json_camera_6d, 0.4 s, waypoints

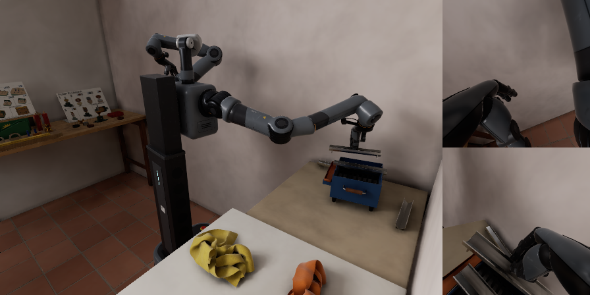R 613 -1 1171, 4 92 40, 35 -39 85, 0, tips 16 41 123, 24 54 124, 6 54 124, -13 42 57. L -309 -416 1569, 3 92 38, -49 35 -80, 96, tips 17 13 122, 29 -106 123, 6 -107 125, -18 -107 121. Base. Camera 1424, -4 -93 -37
{"right": {"position": [0.613, -0.001, 1.171], "rotation": [-0.935, -0.105, 0.337, 0.351, -0.386, 0.853], "gripper": 0.000, "thumb": [0.016, 0.041, 0.123], "index": [0.024, 0.054, 0.124], "middle": [0.006, 0.054, 0.124], "ring": [-0.013, 0.042, 0.057]}, "left": {"position": [-0.309, -0.416, 1.569], "rotation": [0.872, 0.163, -0.461, -0.488, 0.345, -0.802], "gripper": 0.096, "thumb": [0.017, 0.013, 0.122], "index": [0.029, -0.106, 0.123], "middle": [0.006, -0.107, 0.125], "ring": [-0.018, -0.107, 0.121]}, "base": [0.000, 0.000, 0.000]}

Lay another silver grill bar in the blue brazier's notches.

{"right": {"position": [0.647, 0.029, 1.172], "rotation": [-0.872, -0.142, 0.468, 0.486, -0.369, 0.793], "gripper": 0.000, "thumb": [0.022, 0.071, 0.107], "index": [0.023, 0.037, 0.116], "middle": [0.006, 0.039, 0.116], "ring": [-0.013, 0.041, 0.057]}, "left": {"position": [-0.309, -0.416, 1.569], "rotation": [0.872, 0.163, -0.461, -0.488, 0.344, -0.802], "gripper": 0.096, "thumb": [0.017, 0.013, 0.122], "index": [0.029, -0.106, 0.123], "middle": [0.006, -0.107, 0.125], "ring": [-0.018, -0.107, 0.121]}, "base": [0.000, 0.000, 0.000]}
